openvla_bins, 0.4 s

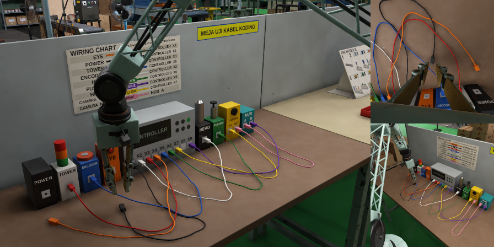R -203 189 1147, -3 87 49, -93 15 -33, 27. Base. Camera 1540, -2 -93 -37

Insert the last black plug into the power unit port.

131 147 128 128 130 129 39 128 128 128
